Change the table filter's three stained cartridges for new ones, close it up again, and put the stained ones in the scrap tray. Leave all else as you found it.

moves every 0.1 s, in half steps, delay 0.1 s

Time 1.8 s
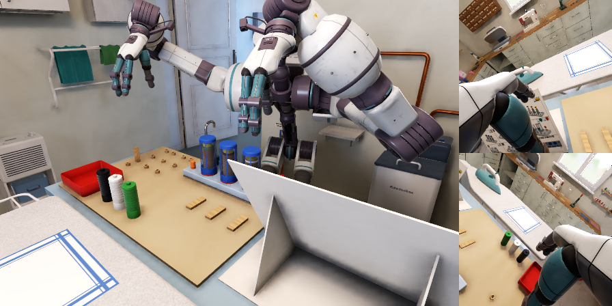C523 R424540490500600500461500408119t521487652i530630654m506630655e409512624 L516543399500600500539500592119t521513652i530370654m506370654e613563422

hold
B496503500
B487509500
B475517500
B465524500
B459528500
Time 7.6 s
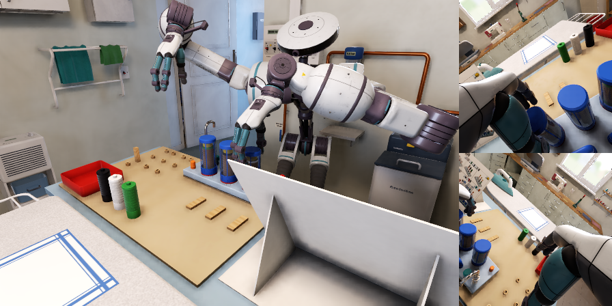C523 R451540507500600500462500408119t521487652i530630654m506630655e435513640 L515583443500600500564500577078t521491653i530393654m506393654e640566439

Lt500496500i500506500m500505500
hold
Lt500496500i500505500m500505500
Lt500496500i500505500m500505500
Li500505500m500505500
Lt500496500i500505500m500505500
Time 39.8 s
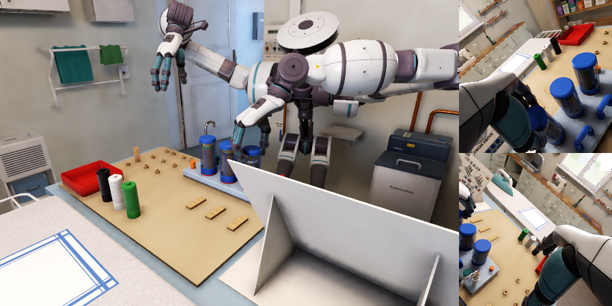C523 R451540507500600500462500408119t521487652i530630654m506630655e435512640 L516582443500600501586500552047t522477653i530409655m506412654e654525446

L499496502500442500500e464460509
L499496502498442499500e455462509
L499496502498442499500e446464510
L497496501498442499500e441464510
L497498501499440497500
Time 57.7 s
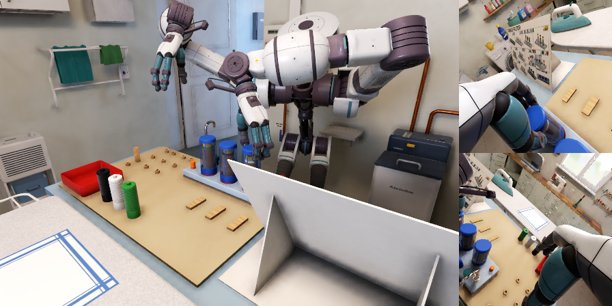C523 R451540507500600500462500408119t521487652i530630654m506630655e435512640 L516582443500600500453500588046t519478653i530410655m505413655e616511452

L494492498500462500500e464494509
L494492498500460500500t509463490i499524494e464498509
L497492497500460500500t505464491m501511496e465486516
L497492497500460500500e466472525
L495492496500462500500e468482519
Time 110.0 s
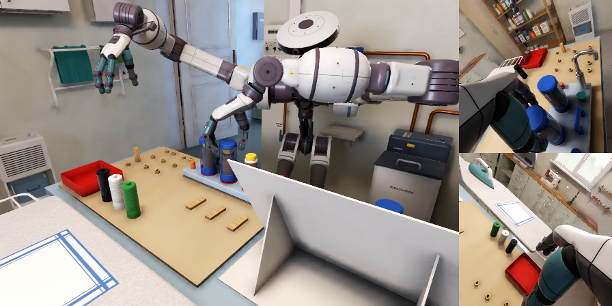C523 R406540501500600500462500408119t521487652i530630654m506630654e431517635 L498582457500600500600500502059t521482653i530402655m506403655e637535442

Lt500496500i500506500m500505500
Lt500501500i500506500m500505500
Li500501500m500505500
Lm500505500
L502500501500496500500t501495500i500505499m500501500
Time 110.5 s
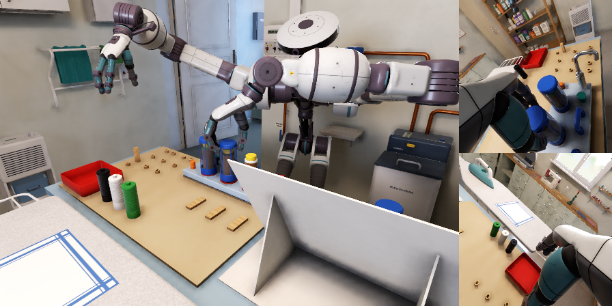C523 R406540501500600500462500408119t521487652i530630654m506630654e431517635 L498582457500600500600500502052t521481653i530407655m506410655e637535442

L502500501500490500500t501483498i500512498m500504498
L502500501500480500500t502473495i500518496m500508497
L502500501500472500500t503472494i500520495m500509497e501470507
L500502500500462500500t503472494i499521495m500511497e498462510
L500502500500452500500e491458511
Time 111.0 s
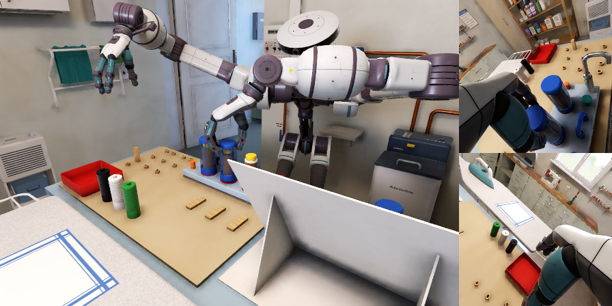C523 R406540501500600500462500408119t521487652i530630654m506630654e431517635 L498582457500600500598500519047t520477653i530409655m505411654e638532443

L502500501500446500500t504472494m501510497e482460512
L502502501498440499500e475456513
L502502501498438499500e463456515
L499500502498436499500e452458517
L499500502498436499500e445460518
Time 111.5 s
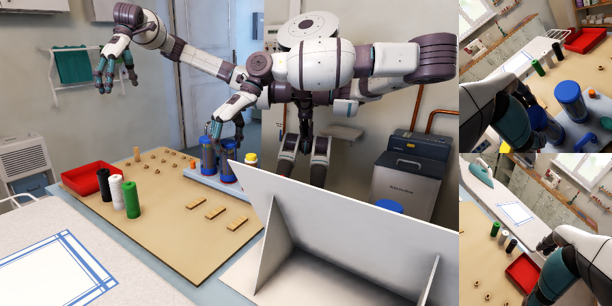C523 R406540501500600500462500408119t521487652i530630654m506630654e431517635 L499582457500600500574500567047t521477653i530409655m506412654e632520446

L499502502498436499500e439462520
L497502503499436497500e435466520
L497502503499436497500e430472522
L497502501499436497500e430474522
L497502501499436497500e432480523
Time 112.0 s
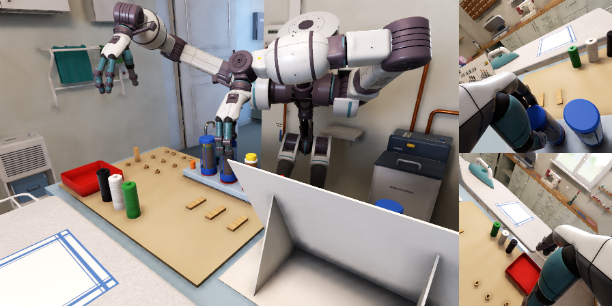C523 R407540501500600500462500408119t521487652i530630654m506630654e431517634 L499582457499600500523500597047t521478653i530409655m506412654e617512451

L497502501498436499500e432486523
L497502501499436497500e432492521
L496502500501436498500e434496522
L497502501501436498500e439502520
L498502499499436497500e442506519
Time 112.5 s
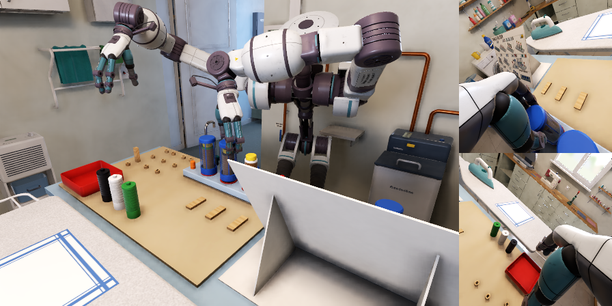C523 R407540501500600500462500408119t521487652i530630654m506630654e431517635 L499582458499600500463499593047t520478653i530409655m506412654e600508457

L498502499499436497500e445506518
L497502501501438498500e449486528
L498502499501442498500e454482531
L498502499501448498500e461490525
L498502499501456498500e470494520
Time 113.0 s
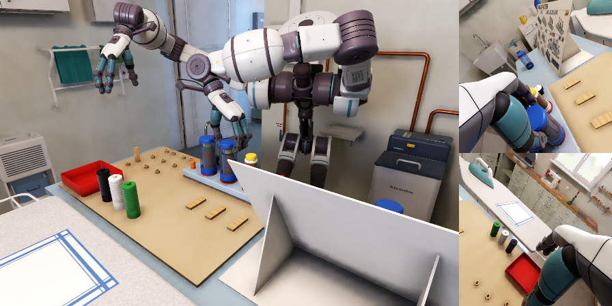C523 R406540502500600500461500408119t521487652i530630654m506630654e431517635 L499582458500600500419500558047t520478653i530409655m506412654e587507463

L496500498500466500500e478502510
L496500498500474500500e486516498
L499500497501484498500e492518494
L499500497501492498500
Lt505471494m500509498
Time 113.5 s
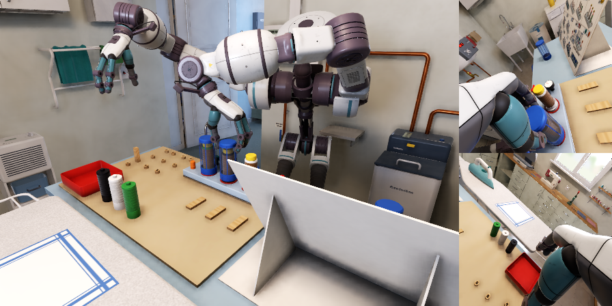C523 R406540501500600500461500408119t521487652i530630654m506630654e431517635 L499582458500600500407500536047t520478653i530409655m506412654e583508465

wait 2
Lt503484498i500512498m501505499
Lt500498500i500501500m501500500
Lt500501500i500499500m500499500
hold
Li500499500m500499500
Lt501500500i500499500m500499500
Lt501504500i500495500m500495500
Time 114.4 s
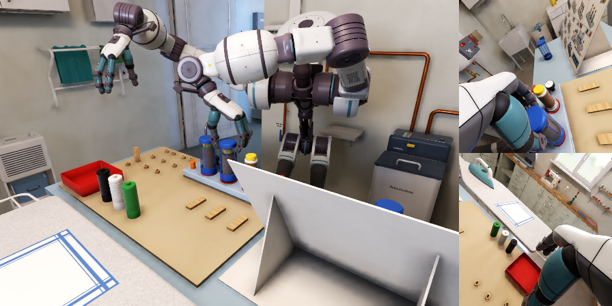C523 R406540501500600500462500408119t521487652i530630654m506630654e431517635 L499582458500600500406501535051t519480653i530407655m505410655e582509465

Lt502507500i500493500m501488500
hold
Lt501501500m501495500
hold
Lt500498500
L500500500500506500500e503492503
